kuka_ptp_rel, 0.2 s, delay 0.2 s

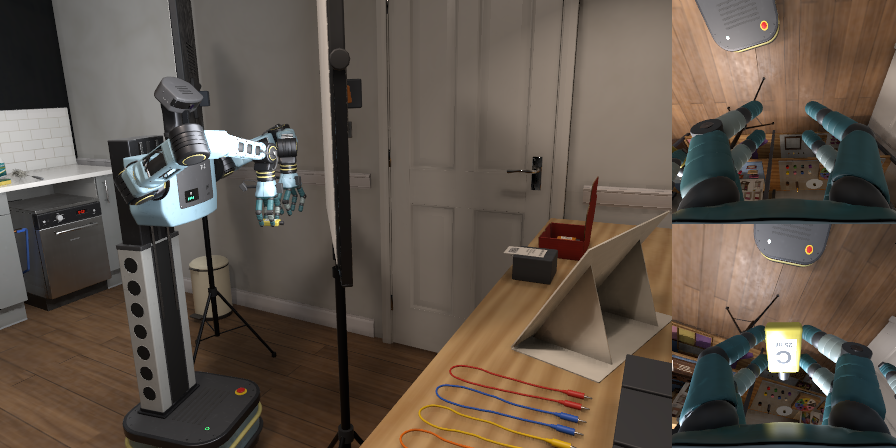R joints 119 17 -106 105 116 -77 -18, 382 7 993, 0 0 -100, -17 98 0, 32, tips 19 -24 131, 19 24 131, -19 24 131, -19 -25 131. L joints 118 54 -107 124 -73 87 141, 384 177 991, 0 1 -100, 27 96 0, 44, tips 19 30 131, 19 -30 131, -19 -30 131, -19 30 131. Torso joints 657. Base. Camera 1136 -1451 1392, -33 91 -25, 94 33 -4

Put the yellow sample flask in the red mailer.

R: PTP_REL {A1 0.04, A2 0.06, A3 0.01, A4 0.11, A5 0.00, A6 0.02, A7 0.05}
R: GRIP(17.2)
L: PTP_REL {A1 0.03, A2 -0.01, A3 0.02, A4 0.07, A5 0.02, A6 0.01, A7 0.08}
L: GRIP(43.6)
SET_base({forward 6.0, left 37.4, turn_left -0.55})
